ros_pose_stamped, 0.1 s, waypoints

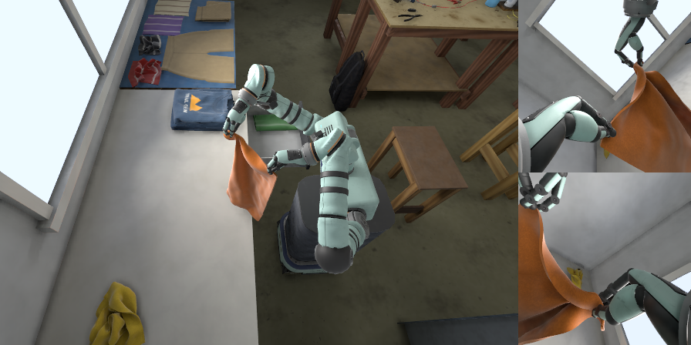R 534 -45 1262, 28 17 -94, 61 73 31, 0, tips 12 29 105, 18 41 105, 3 42 106. L 402 100 1261, 34 1 -94, -94 -1 -34, 0, tips 10 -42 103, 17 -35 102, 4 -47 108. Base. Camera 520 527 1932, -9 -53 -85, -100 7 6
right_pose: {position: {x: 0.5341, y: -0.0449, z: 1.2616}, orientation: {x: 0.343, y: 0.925, z: 0.128, w: 0.105}}
right_gripper: {position: 0.0002}
right_thumb: {thumb_x: 0.0117, thumb_y: 0.0286, thumb_z: 0.1048}
right_index: {index_x: 0.0177, index_y: 0.0406, index_z: 0.1050}
right_middle: {middle_x: 0.0031, middle_y: 0.0420, middle_z: 0.1060}
left_pose: {position: {x: 0.4021, y: 0.0998, z: 1.2609}, orientation: {x: -0.702, y: 0.691, z: -0.121, w: 0.124}}
left_gripper: {position: 0.0000}
left_thumb: {thumb_x: 0.0100, thumb_y: -0.0420, thumb_z: 0.1031}
left_index: {index_x: 0.0172, index_y: -0.0346, index_z: 0.1025}
left_middle: {middle_x: 0.0036, middle_y: -0.0469, middle_z: 0.1081}
base: {forward: 0.0000, left: 0.0000, turn_left: 0.000}

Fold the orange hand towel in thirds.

right_pose: {position: {x: 0.5403, y: -0.0499, z: 1.2534}, orientation: {x: 0.342, y: 0.925, z: 0.127, w: 0.104}}
right_gripper: {position: 0.0000}
right_thumb: {thumb_x: 0.0181, thumb_y: 0.0654, thumb_z: 0.0843}
right_index: {index_x: 0.0146, index_y: 0.0175, index_z: 0.0916}
right_middle: {middle_x: 0.0047, middle_y: 0.0281, middle_z: 0.0975}
left_pose: {position: {x: 0.4083, y: 0.0958, z: 1.2539}, orientation: {x: -0.700, y: 0.692, z: -0.121, w: 0.124}}
left_thumb: {thumb_x: 0.0173, thumb_y: -0.0720, thumb_z: 0.0841}
left_index: {index_x: 0.0148, index_y: -0.0185, index_z: 0.0923}
left_middle: {middle_x: 0.0042, middle_y: -0.0280, middle_z: 0.0973}
base: {forward: -0.0010, left: -0.0002, turn_left: 0.000}
